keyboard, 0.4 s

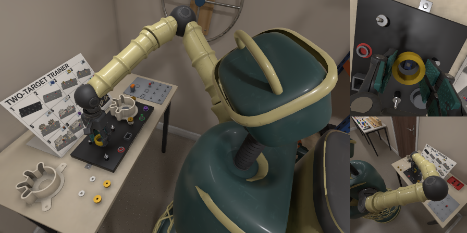R -267 667 508, 0 100 0, -95 0 31, 51. Base. Camera 737, 7 70 71, 100 -9 0

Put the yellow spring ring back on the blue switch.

> f13 x9
